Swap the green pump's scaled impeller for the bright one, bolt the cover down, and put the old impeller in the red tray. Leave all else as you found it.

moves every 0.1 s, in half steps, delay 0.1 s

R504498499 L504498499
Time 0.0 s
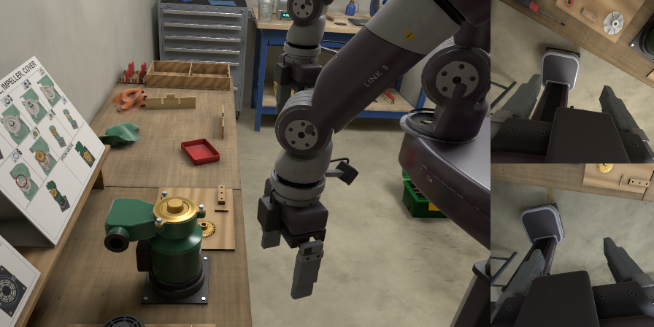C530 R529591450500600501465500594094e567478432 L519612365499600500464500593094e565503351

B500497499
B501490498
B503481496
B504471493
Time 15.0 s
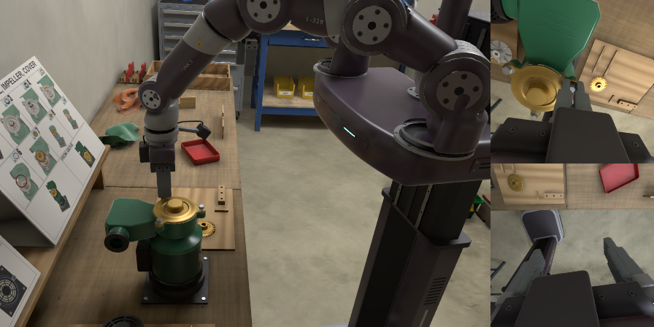C530 R504592536501600500477500597094e539478514 L462635442500600500461500592009e510530428

L501498497498388501500
L501498497498386501500
L501498497498386501500
L501498497498388501500
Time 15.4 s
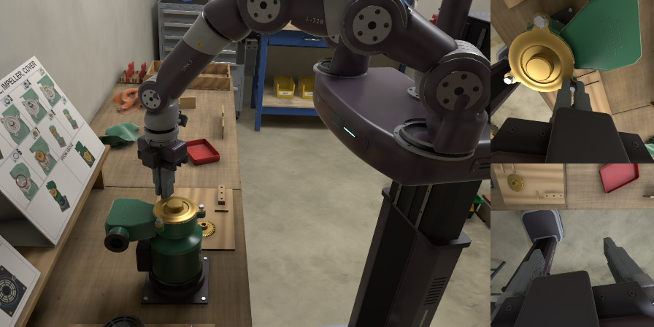C530 R504592536501600500477500597094e539478514 L462634442500600500408500539009e510530428

L501498497498388501500
L501498497499388503500
L501498497499388503500
L501498497500394500500
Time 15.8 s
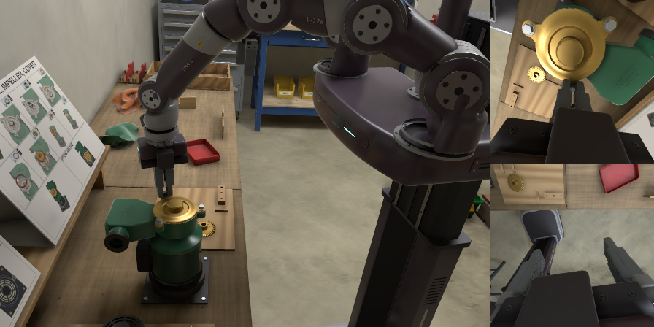C530 R504592536501600500477500597094e539478514 L462634442500600500416500446009e511530428

L501498497500434500500
hold
hold
hold
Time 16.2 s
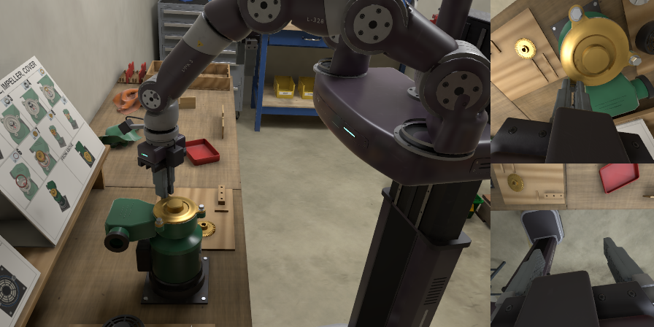C530 R504592536501600500477500597094e539478514 L462634442500600500444500417009e511530428

L501498497500500500515
L501498497500500500508
hold
hold
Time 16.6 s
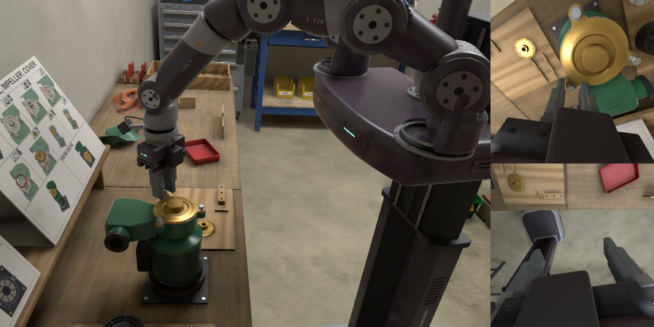C530 R504592535501600500477500597094e539478514 L462634441500600500444500417017e510530428

L504498501501526502500
L504498499501572502500
L504498499500604500500
L502498499500612500500
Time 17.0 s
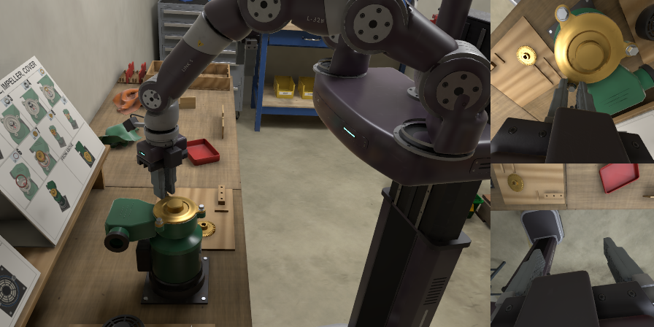C530 R504592536501600500477500597094e539478514 L462634441500600500418500442017e511529428

L502498499500614500500
L503498497500614500500
L503498497500614500500
L504498499502612499500
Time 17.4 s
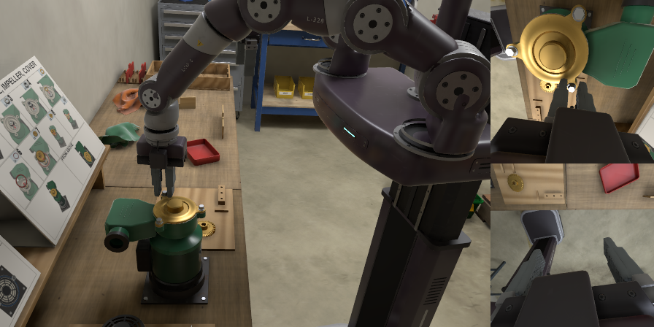C530 R504592536501600500477500597094e539478514 L462634441500600500404500526017e511530428

L502498499502612499500
Re500500500 L502498499500614500500e494496502
L504498499500614500500
L504498499500612500500
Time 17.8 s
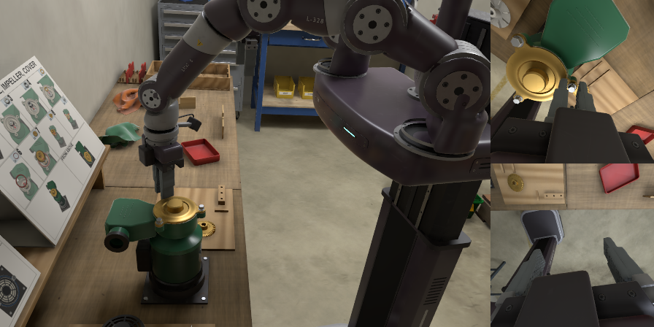C530 R504591536501600500477500597094e540478514 L462634442500600500448500586017e510529428

L501498497500614500500
L501498497502614499500
L504500499502614499500
L504498499500614500500
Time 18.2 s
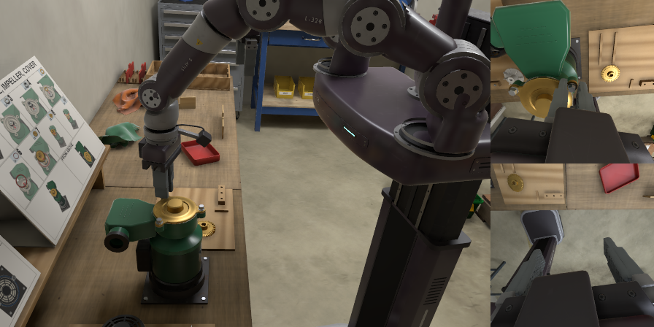C530 R504592536501600500477500597094e539478514 L462634441500600500542500591017e510529428

L502498499501614502500
L502498499501612502500
L503498497500612500500
L503498497500614500500
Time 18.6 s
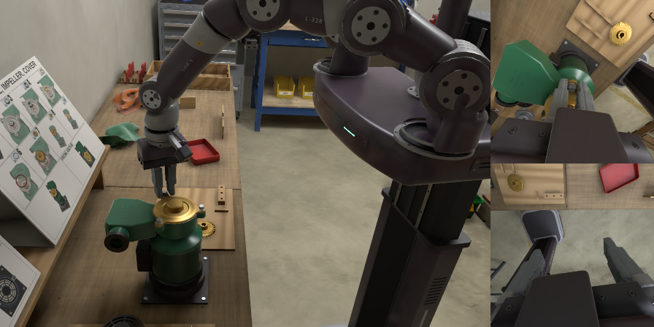C530 R504592536501600500477500597094e539478514 L462634442500600500597500526017e510529428

L502498499500612500500
L502498499500614500500
L502498499500614500500
L504498499503612501500
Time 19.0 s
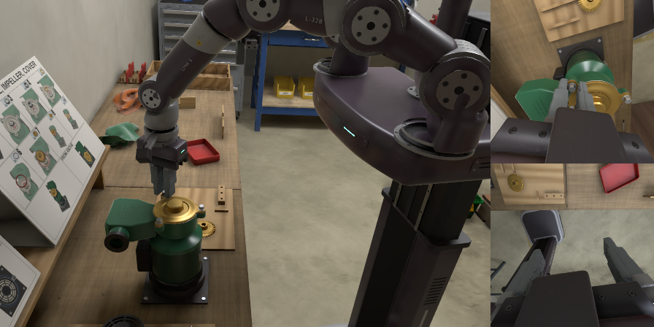C530 R504592536501600500477500597094e539478514 L462634442500600500582500442017e510529428

L503498497503586501500
L503498497500542500500
L502498499500510500483
L502498499
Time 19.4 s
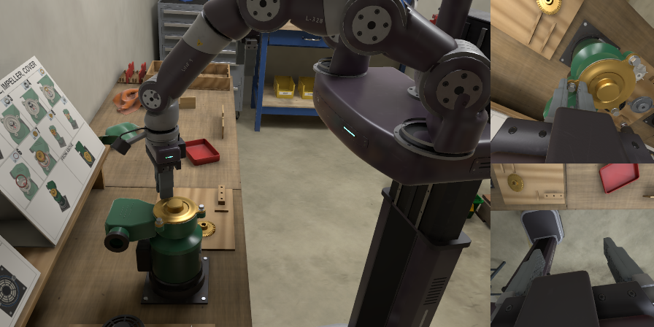C530 R504592535501600500477500597094e539478514 L462634441500600500543500410014e510529428

hold
hold
L501498497500472500500
L501498497500426500500
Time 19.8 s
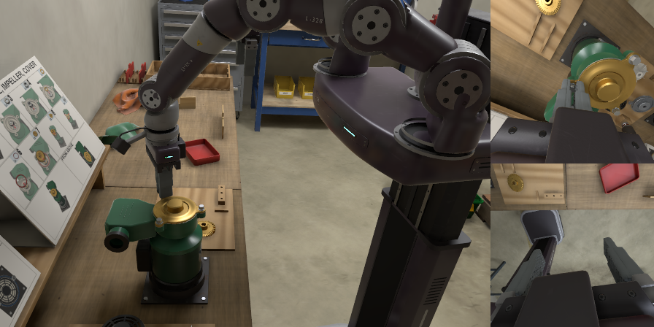C530 R504592536501600500477500597094e539478514 L462634442500600500546500411009e510529428

L501498497498398501500
L501498497498390501500
L502498499500388500500
L502498499500386500500
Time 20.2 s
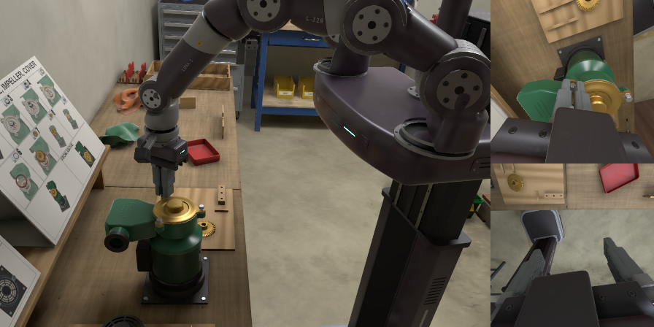C530 R504592536501600500477500597094e539478514 L462634442500600500598500479009e510529428

L501498497500386500500
L501498497500388500500
L503498497500386500500
L503498497500386500500
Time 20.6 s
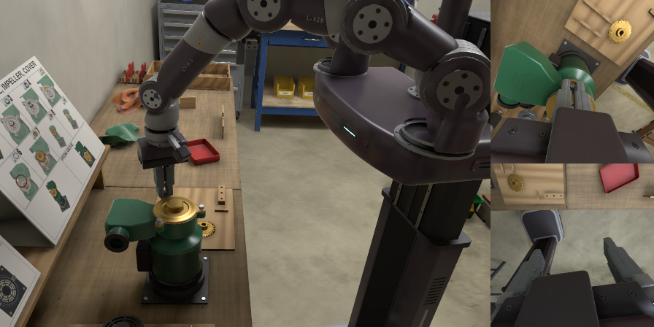C530 R504592536501600500477500597094e539478514 L462634442500600500579500562009e511529428

L504498499499388498500
L502498499499386498500
L502498499500386500500
L502498499500388500500
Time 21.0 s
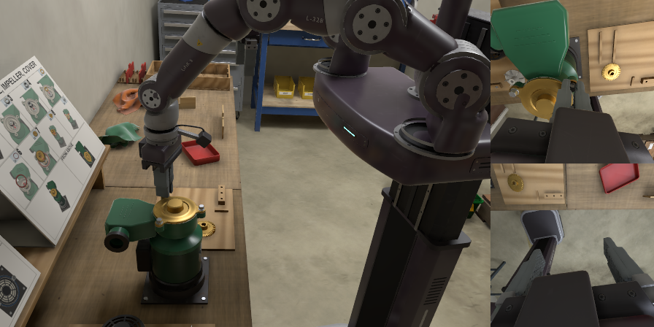C530 R504591535501600500477500597094e539478514 L462634442500600500503500600009e510529428

L501498497500388500500
L501498497498386501500
L501498497498384501500
L502498499500388500500
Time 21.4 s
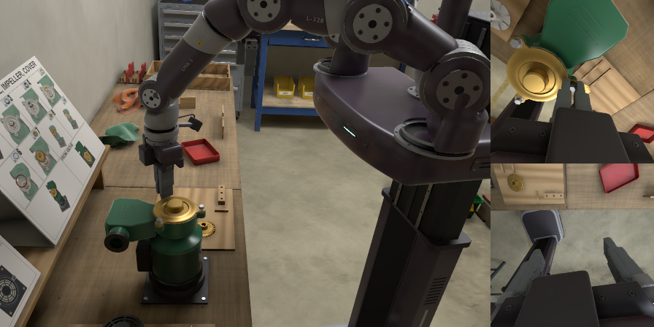C530 R504592536501600500477500597094e539478514 L462634441500600500426500567009e511529428

L502498499500388500500
L502498499500386500500
L502498499498384501500
L502498499498386501500
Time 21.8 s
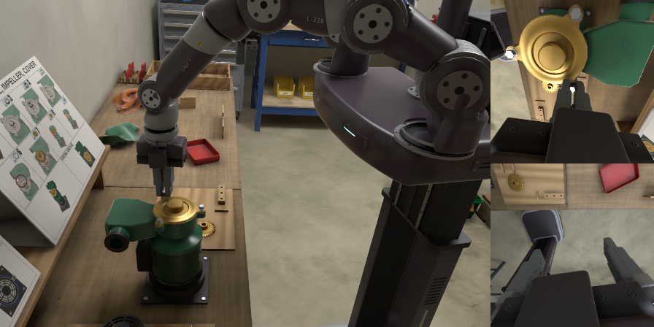C530 R504591535501600500477500597094e539478514 L462634441500600500401500486009e511530428

L502498499501388502500
L502498499501386502500
L501498497500412500500
L501498497500460500500
